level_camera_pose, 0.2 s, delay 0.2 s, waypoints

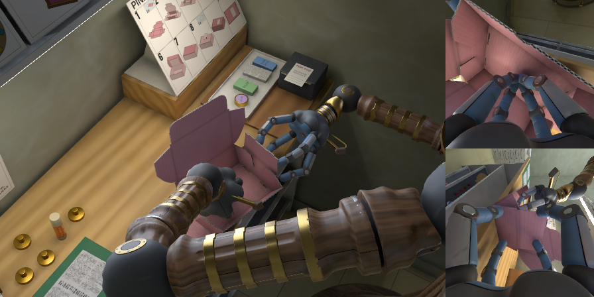R 177 1105 894, -75 22 -62, -57 -69 45, 100, tips 0 -60 179, 60 1 179, -1 60 178, -60 0 179. L 43 1159 801, 17 87 46, 43 35 -83, 0, tips 0 7 179, 9 -2 180, 1 -12 180, -9 -3 180. Base. Camera 1983, 3 77 64, 100 -4 0
R544776474425522438443431545100t500500500i500500500m500500500r500500500 L511790450517587546543535417000t500500500i500500500m500500500r500500500 B500500500

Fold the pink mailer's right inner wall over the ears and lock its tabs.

R542776476425522437442431544100i497506499m501500501 L511791450517588545543534417000t500476484i464502473m500536473r536503473
